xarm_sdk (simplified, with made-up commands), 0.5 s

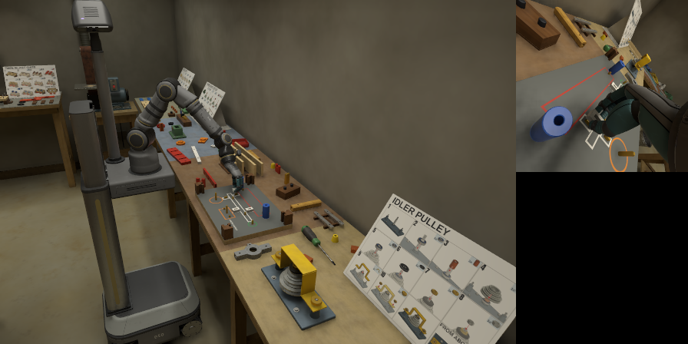R 403 -295 56, -2 -1 -100, 11 -99 1, 14, tips 13 25 105, 18 53 105, 3 51 106. Base. Camera -92 -1558 765, 39 82 -42, 91 -42 2
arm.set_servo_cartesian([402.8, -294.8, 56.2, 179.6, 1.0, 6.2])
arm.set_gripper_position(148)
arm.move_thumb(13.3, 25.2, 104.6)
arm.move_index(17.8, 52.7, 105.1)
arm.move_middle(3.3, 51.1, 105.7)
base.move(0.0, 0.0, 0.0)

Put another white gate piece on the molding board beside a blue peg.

arm.set_servo_cartesian([402.5, -295.4, 51.4, 179.5, 0.8, 6.2])
arm.set_gripper_position(1)
arm.move_thumb(12.3, 32.2, 102.6)
arm.move_index(17.6, 49.0, 104.1)
arm.move_middle(3.3, 47.1, 103.7)
base.move(0.1, 0.0, 0.0)
